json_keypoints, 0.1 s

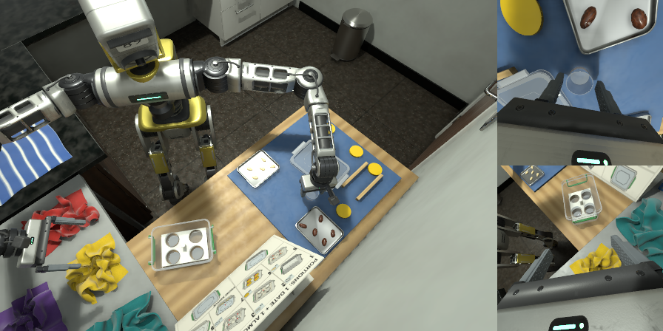R 511 -226 199, -1 71 -71, 100 2 0, 110. L 408 506 43, 0 0 -100, 1 -100 0, 60. Base. Camera 725 230 960, -45 6 -89, 15 99 -1
{"right": {"points": [512.2, -311.1, 283.7, 445.5, -227.6, 198.9, 575.5, -225.0, 198.9]}, "left": {"points": [408.0, 505.2, 163.0, 408.0, 465.9, 42.9, 407.1, 545.4, 43.2]}, "base": [0.0, 0.0, 0.000]}

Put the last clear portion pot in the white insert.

{"right": {"points": [512.1, -311.2, 284.0, 445.4, -227.7, 199.2, 575.4, -225.1, 199.2]}, "left": {"points": [407.5, 505.3, 163.2, 408.1, 465.8, 43.1, 407.1, 545.4, 43.3]}, "base": [-0.1, 0.0, 0.000]}
